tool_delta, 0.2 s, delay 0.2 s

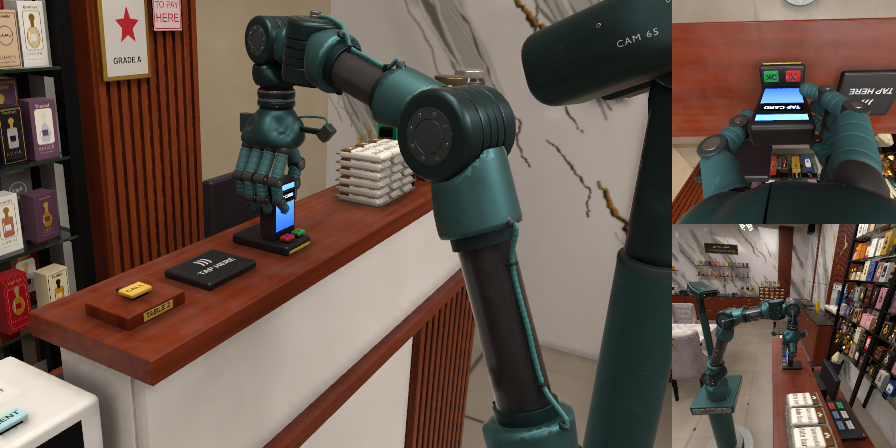R -90 298 1015, 0 100 0, -51 0 -86, 65, tips 0 -44 144, 35 25 145, 12 39 147, -12 39 147, -35 26 146. Camera 386, 1 32 95, 100 -3 0

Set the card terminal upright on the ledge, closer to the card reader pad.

R500500497500500500521t500487500i500521501m500511500r500511500l500521501
